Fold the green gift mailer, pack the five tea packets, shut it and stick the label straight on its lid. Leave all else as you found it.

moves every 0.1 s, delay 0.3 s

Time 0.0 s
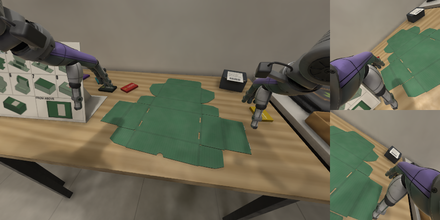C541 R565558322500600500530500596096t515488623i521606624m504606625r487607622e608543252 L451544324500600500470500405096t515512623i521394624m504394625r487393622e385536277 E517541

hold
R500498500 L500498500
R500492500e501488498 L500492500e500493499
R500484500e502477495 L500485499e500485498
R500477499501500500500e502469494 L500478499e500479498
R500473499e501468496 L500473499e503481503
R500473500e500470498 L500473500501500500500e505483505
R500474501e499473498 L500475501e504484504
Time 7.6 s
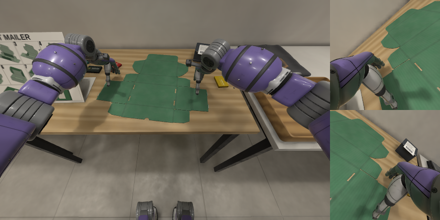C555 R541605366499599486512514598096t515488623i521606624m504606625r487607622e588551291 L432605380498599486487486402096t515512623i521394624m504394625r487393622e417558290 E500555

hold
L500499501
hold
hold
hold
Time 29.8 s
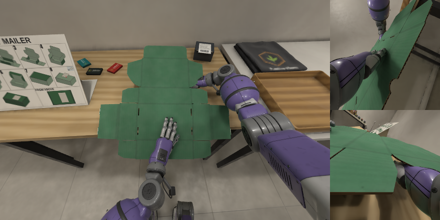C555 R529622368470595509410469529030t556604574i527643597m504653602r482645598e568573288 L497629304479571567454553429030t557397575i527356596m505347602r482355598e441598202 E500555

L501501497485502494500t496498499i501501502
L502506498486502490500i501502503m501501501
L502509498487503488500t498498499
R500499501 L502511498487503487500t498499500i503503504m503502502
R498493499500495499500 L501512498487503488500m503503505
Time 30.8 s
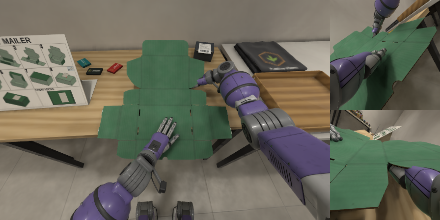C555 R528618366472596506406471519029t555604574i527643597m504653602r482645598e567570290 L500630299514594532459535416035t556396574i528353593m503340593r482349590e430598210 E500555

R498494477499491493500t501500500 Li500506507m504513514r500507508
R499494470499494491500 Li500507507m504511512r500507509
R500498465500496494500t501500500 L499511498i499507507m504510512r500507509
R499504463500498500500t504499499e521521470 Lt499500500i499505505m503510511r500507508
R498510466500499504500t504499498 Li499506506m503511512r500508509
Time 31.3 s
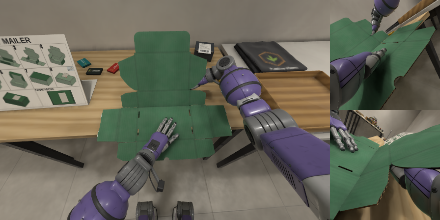C555 R527615358478597501403478505029t553604575i527643597m504653602r482645598e569571288 L500630299516594532459535416032t557396574i529356596m504343597r482352593e430598210 E500555

R498515472500499505500t504500498 Li498504504m502511511
R497517479500499506500t507498499 Li498504503
R497517485500500507500t511497500 Li498504503m501510510
R498517488500500506500t511496500 Li498503501
R499518489500500505500t510496500 Li498502500r500505505
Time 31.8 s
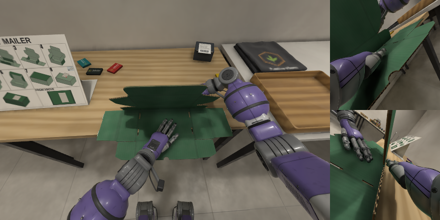C555 R526618342475597501403475503027t549606574i527643597m504653602r482645598e578581275 L500630299516594531458535416029t556396574i528358599m505347602r482356599e429598211 E500555

R500514491500499503500t509496501 Li498501499
Rt511495502 Li498502501m501510510r501505505
Rt514493504 Li498501501r501505505
Rt514492505 Li499499498r501505505
Rt515491505
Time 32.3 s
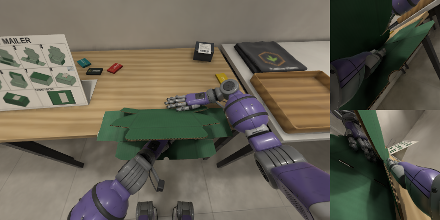C555 R525624338465594500406465504025t548608571i527643597m504653602r482645598e578586269 L500630299515594531458534416030t556396574i527357596m505346601r482356598e430598211 E500555

R500507496t514491506 Lm501511511
Rt517491504 Li500501502
Rt518490505 Li501500501m500512512
R500508497t519489505 Li501500502
Rt519489505 Li501501503m500512513
Rt520488505 Lm500513513
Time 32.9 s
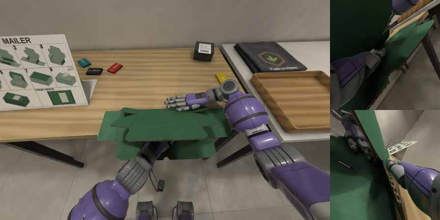C555 R525623338465594499407465505026t549607572i527643597m504653602r482645598e578586269 L500630299515594531458534416030t556396574i526356594m505345600r482355597e430598211 E500555

Rt520488505
Rt521487505 Lm500512512r500505506
Rt521485507 Lm499513513
Li500502502
Rt522486504
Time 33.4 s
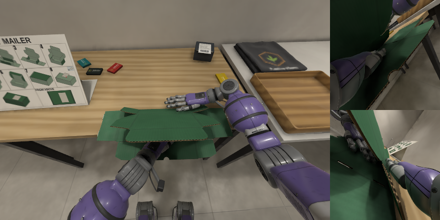C555 R525623338465594499407465505027t551606572i527643597m504653602r482645598e578586269 L500630299515594531458534416031t556396574i527356596m505346601r482355597e430598211 E500555

Rt523485504
hold
Rt523484504 Lm499514513
Rt523484504 Li500502503
Rt523484504
Lr500504504
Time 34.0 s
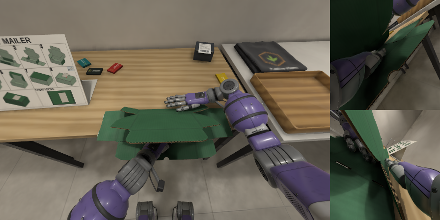C555 R525623338465593499407465506028t553605574i527643597m504653602r482645598e578586269 L500630299515594531458534416030t556396574i527356596m505346601r482355598e430598211 E500555

Rt523483504 Li500501501
hold
Li500502502
Rt523483504 Li500501501
Lm498514513
Li500502501
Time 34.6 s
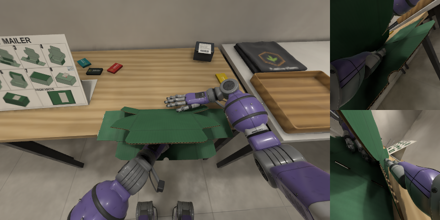C555 R525623338465593499407465506029t555604574i527643597m504653602r482645598e578586269 L500630299515594531458535416030t556396574i527356596m505347602r482356598e430598211 E500555

hold
Li500502502r501503504
Rt522484504
hold
Rt521485504 Li500503503r500503503
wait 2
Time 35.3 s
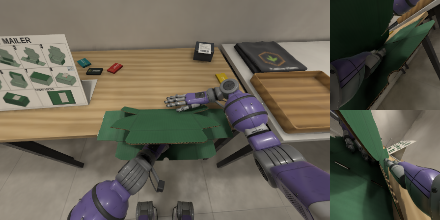C555 R525623338464593499407465506029t555604574i527643597m504653602r482645598e578586269 L500630299515594531458535416030t556396574i527356596m505347602r482355598e430598211 E500555

Rt519486504 Li500503504m498514513
Rt519487504 Lr501503503
hold
Rt519487505 Li500502503
hold
Rt518487505 Li500502502m497514513
Li500504504
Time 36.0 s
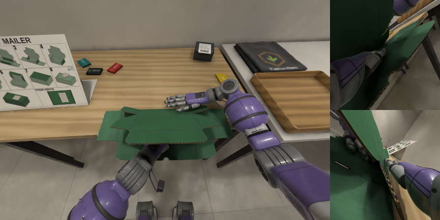C555 R525623338464593499407465506028t554605574i527643597m504653602r482645598e578586269 L500630299515594531458535416029t556396574i527357597m505347602r482356598e429598211 E500555

Rt517487505
Rt517488504 Li500502502r500503502
Rt519488503
Rt518488503
Rt518487504 Lm498513514r501503504
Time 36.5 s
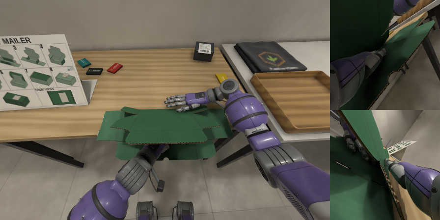C555 R525623338464593499407465506029t554604574i527643597m504653602r482645598e578586269 L500630299515594531458535416029t556396574i527357597m504347602r482356598e429598211 E500555

Rt518486505 Lr501503503
Rt518487506 Lm498514514
Rt515488506 Lr501504504
Rt514489506 Lm498513513r501503504
Rt517487506 Lm498513512r501502503
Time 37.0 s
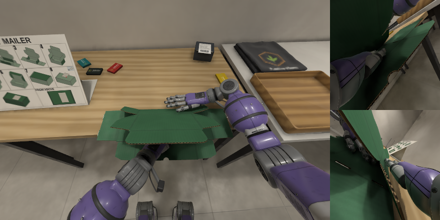C555 R525623338465594499407465506028t553605574i527643597m504653602r482645598e578586269 L500630299515594531458535416030t556396574i527356596m504346602r482356597e429598211 E500555

Rt517487506 Lm498512512r501503504
Lr500503504
Li501503502m498512512r500502503
Rt517488505
Rt518488504 Li501503503
Li501501502r500502502
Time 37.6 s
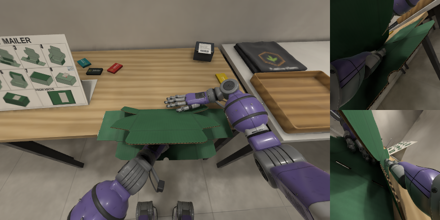C555 R525623338464593499407464505028t553605575i527643597m504653602r482645598e578586269 L500630299515594531458535416030t556396574i527356597m504346602r483356598e429598211 E500555

Lm498513512
Rt518487505 Li500502503
Li500503504m498512511
Lm498515513
hold
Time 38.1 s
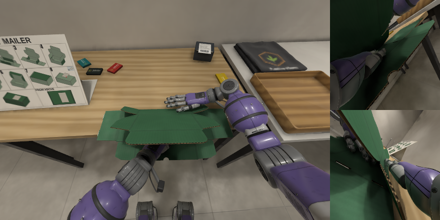C555 R525623338464593499407464506029t553604575i527643597m504653602r482645598e578586269 L500630299515594531458534416030t556396574i527356596m504346601r482355597e429598211 E500555

Li500503503
R502509496 Li500502502r500502503
R503497505503498492500
R505482517503498486500 Li500503503
R505478526503498487500t515488504 Lr500502502
R504483530502498491500t509493502 Lr500502503
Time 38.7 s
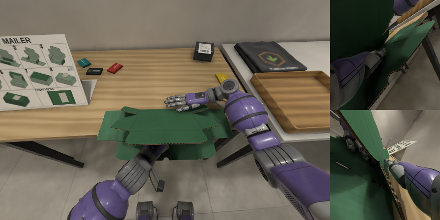C555 R525623338465594499406465506029t554604575i527643597m504653602r482645598e578586269 L500630299515594531458534416030t556396574i527356596m504347601r482355597e429598211 E500555

R505490528501499494500t505496501 Lr500502502
R509496522501499496500t499501499 Li499503503m499514514r500501501
R512500514t497504498
R512501510501500500500t493507496
R512501507501501501500t491508496 Li500504504m499515515r500502502
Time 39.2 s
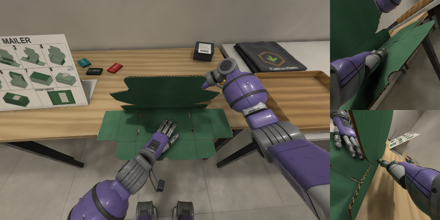C555 R528614351482598500402482503041t571592581i527643597m504653602r482645598e575576282 L500630299515594531458534416030t556396574i527357597m504347601r482355597e430598211 E500555

R512501507t491507497 Li500504505
R519501507500500499500t491505498 Li500503504
R527503507499499496500 Lm499515514r500503502
R532503507500500494500t496502499
R533503506500500494500 Lm499514513
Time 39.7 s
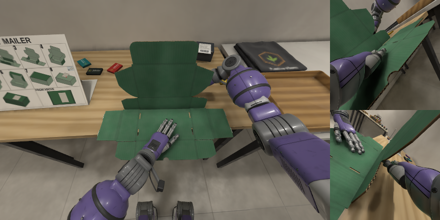C555 R534615355481598501402481503032t560601575i527643597m504653602r482645598e575573286 L500630299515594531458534416030t556396574i527357597m504346602r482355597e429598211 E500555

R522502504500500496500 Lm499515513r500501501
hold
R501501501 Lr500500501
hold
Lm499515514r500501502
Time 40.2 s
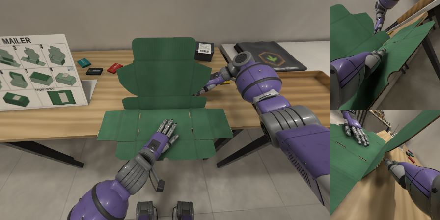C555 R548616358489599501401489503029t555604574i527643597m504653602r482645598e578567288 L500630299515594531458535416030t556396574i527357597m504347602r482356597e429598211 E500555

Lr501502503
R500501501 Lm500516515
R500501502
R500501502 Lm500515515r500502502
Lr500501501
Li499503503
Lm499515514r500502502
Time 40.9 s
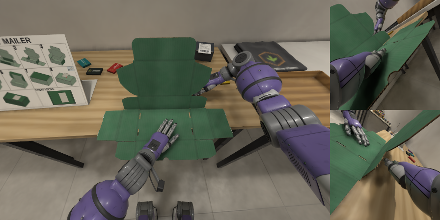C555 R548616358489599501401489503029t555604574i527643597m504653602r482645598e578567289 L500630299515594531458534416030t556396574i527357597m504347602r483355598e429598211 E500555

R495501500 Lm499514513
R483500498500499503500
R473499496500499506500 Lm499515513
R467498496500499507500 Lm499515514
R467498494500499505500
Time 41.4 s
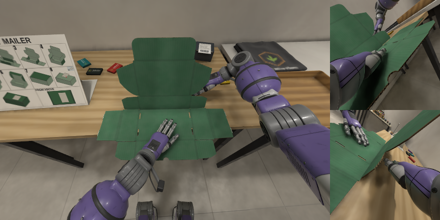C555 R547616358489599501401489503029t555604574i527643597m504653602r482645598e577567289 L500630299515594531458535416030t556396574i527357597m504346602r483355598e429598211 E500555

R471499487500499502500
R477501479
R483504474500500502500
R488508473500500504500
R493512475499499504500
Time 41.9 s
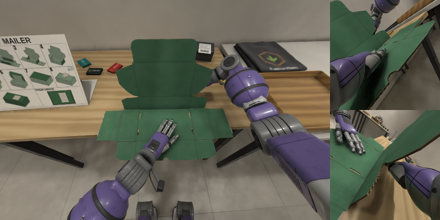C555 R530615352482598501402482501029t554604574i527643597m504653602r482645598e575575284 L500630299515594531458535416030t556396574i527357597m504346602r482355597e429598211 E500555

R497515479499499505500t501500500
R498516485500500507500
R498517489500500508500t502499500 Lm500516514
R498519489500500507500t504498500
R498519490501499506500 Lr500502502
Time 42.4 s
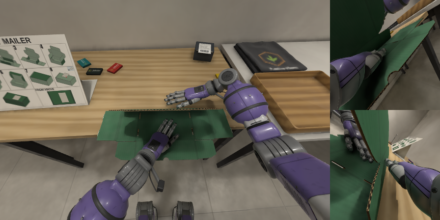C555 R526620340473596500404473501028t553605574i527643597m504653602r482645598e577583273 L500630299515594531458534416030t556396574i527357597m504346602r482355597e429598211 E500555

R498514493t506497503
R499510496501499499500t509496504 Li499502503m499516515
Rt511494505
R499508498t513493506
Rt513492507 Li499502502
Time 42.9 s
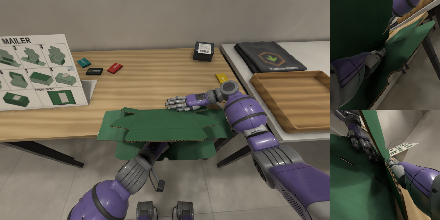C555 R525624337463593500407463502024t546609570i527643597m504653602r482645598e577586269 L500630299515594531458534416029t556396574i527357597m504347602r482355598e429598211 E500555

Rt513491507 Li499503503
Rt515490507 Lm500516515
Rt515490507
Rt516489508
Rt517488508 Li500502503
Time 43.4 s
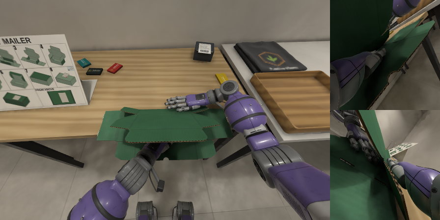C555 R525624337463593499407463503024t548609571i527643597m504653602r482645598e577586269 L500630299515594531458535416030t556396574i526357597m504347602r482355597e429598211 E500555

hold
R500509497t518486509 Li500502502
Rt520487507
Rt519486508 Li500503503
hold
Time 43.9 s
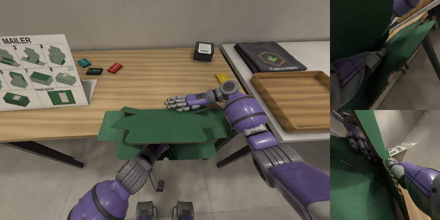C555 R525624337462593498407462503026t549607573i527643597m504653602r482645598e577586270 L500630299515594531458535416030t556396574i527356597m504347602r482355597e429598211 E500555

Rt519486508 Li500501501r500501502
hold
Rt521486506 Li500501500
Rt521485506 Li500501500r500500501
Li500501499m500515514
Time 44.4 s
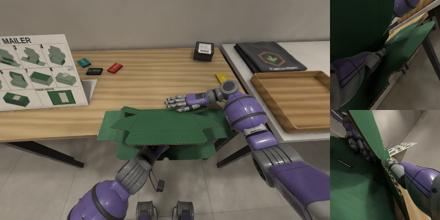C555 R525624338462593498407462503028t550605574i527643597m504653602r482645598e577586270 L500630299515594531458535416029t556396574i527357598m504347603r482355598e429598211 E500555

Rt522484506 Li500501499m499515513r500500499
Rt524483506 Li500500499r500501501
Li500499497
Rt524482506 Li500499496m499514513r499500500
Rt524482506 Li500498495r500500499
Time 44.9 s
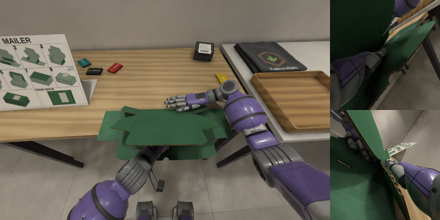C555 R525624338462593498407462504028t551605575i527643597m504653602r482645598e576586270 L500630299515594531458535416029t556396574i527357598m505347603r483356599e429598211 E500555

Rt525482506 Li500498495
Rt525481506 Li500499498r500500499
Li500500501r499501500
Rt525481506 Li500500502r499500499
Li500501503r499500499
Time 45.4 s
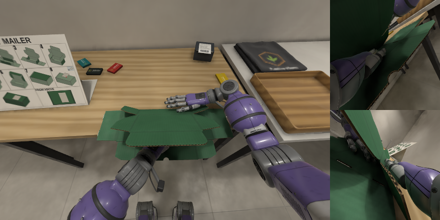C555 R525624338462593498407462504028t553605575i527643597m504653602r482645598e576586270 L500630299515594531458535416031t556396574i527355593m505346601r483355598e429598211 E500555

Li500502503r499500498
Lr499499497
Lm499515515r499499496
Lr499498495
Lm499516515r499498495
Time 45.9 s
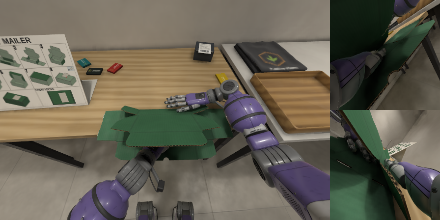C555 R524624338462593498407462505029t553604575i527643597m504653602r482645598e576586270 L500630299515594531458534416030t556396574i527356596m505346601r482355598e430598211 E500555

Li500502502r500500499
Lr501502503
Li500502503r501504506
Lm499517516r501502504
Rt524482504 Lr500502503
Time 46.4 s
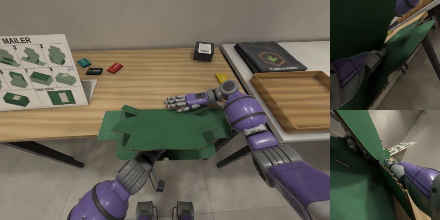C555 R524624338462593498407463504029t553604576i527643597m504653602r482645598e576586270 L500630299515594531458534416030t556396574i527356595m505346601r482354594e430598211 E500555

Lr500501502
Rt525482504 Li500502503
Rt525482503
Rt525482503 Lm498517516
Rt526482503 Li499505505
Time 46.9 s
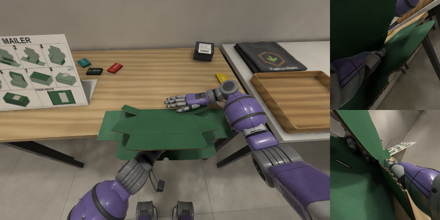C555 R524624338463593498407463505029t554604576i527643597m504653602r482645598e577586270 L500630299515594531458534416030t556396574i527356596m505346601r482355597e430598211 E500555

Rt524483503 Lm498517515
Li499504504m498517515
Li500501501
Lr501501501
hold
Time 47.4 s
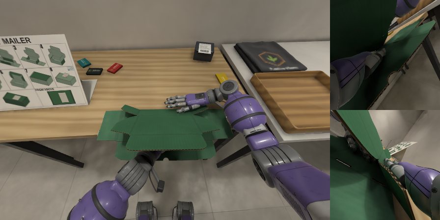C555 R525624338463593498407463505029t555604574i527643597m504653602r482645598e576586269 L500630299515594531458535416030t556396574i527356597m505347602r483355597e429598211 E500555

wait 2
Rt524483504
Rt523484504
R502503500504497495500
R504487511504497488500t522484505
R505475522504497484500 Li500502501
R504475529503497487500t518486503 Lr500501501
R503484528502498492500t508493500
R506492525
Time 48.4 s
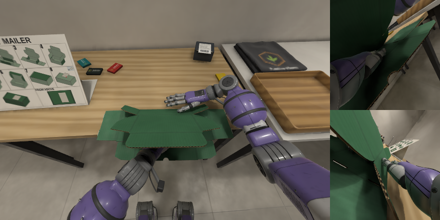C555 R526620341472596499404472503036t566597577i527643597m504653602r482645598e577584272 L500630299515594531458535416030t556396574i527356597m505347602r483355597e429598211 E500555

R510497520501500498500t499501499 Li500500501m497516515
R512500513501500499500t488511497
R512501508501500500500t486512497
R513501507501500501500t485511498 Li499502502
R516501507500500500500t488506500
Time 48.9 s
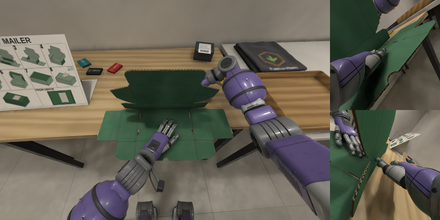C555 R529614353482598499402482501044t577589578i527643597m504653602r482645598e574575284 L500630299515594531458535416030t556396574i527356596m504346602r482355597e429598211 E500555

R523502507500500497500t491505500 Li500502503m498517515
R529502506500500495500 Li500503503
R532503507500500494500 Li500502503
R528504506500500494500
R515503504t501500500 Li500502502
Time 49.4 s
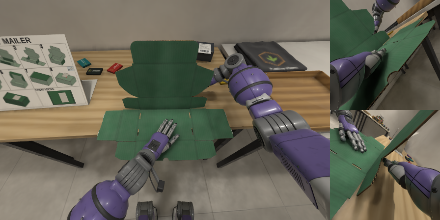C555 R539615356483599500401483501030t558603575i527643597m504653602r482645598e575571287 L500630299515594531457535416030t556396574i526356597m504347602r482355597e429598211 E500555

Rt500500499
R500500501t501500500 Li500502501
Rt499500500 Li500502502
R507499499500500498500
R525496496499501492500 Li500503503
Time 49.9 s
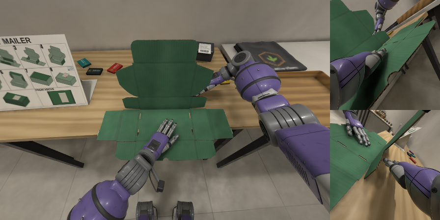C555 R548616358489599501401489500030t557603574i527643597m504653602r482645598e577567289 L500630299515594531457535416029t556396574i527357597m504347602r482355597e429598211 E500555

R542493494499502487500t498501500 Lm498516515r501501502
R550491492500502484500t498501500e528491491 Li500503503
R545491491500501483500 Li500502503
R532491490499501483500t501500500 Lr500500501
R519491490499501483500t501500500 Lr500501501
